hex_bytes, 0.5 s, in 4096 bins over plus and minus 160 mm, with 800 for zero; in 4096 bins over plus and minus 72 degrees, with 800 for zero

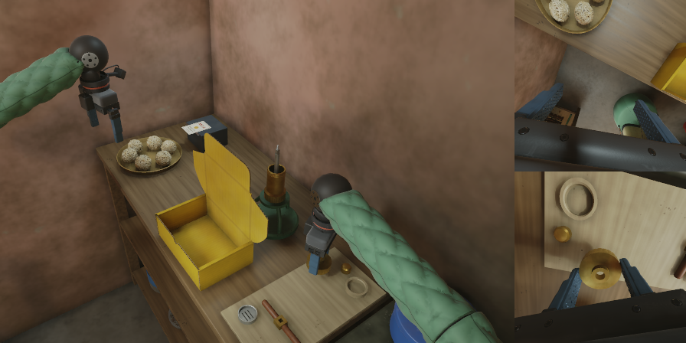R 171 738 645, 0 100 0, -50 0 -87, 60. L -396 556 931, 0 100 0, 75 0 -66, 110. Base. Camera 804, 2 59 80, 100 -3 0

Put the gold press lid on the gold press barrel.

5756411CB80A8012C18C27FB7FD7FE800800800000800800800
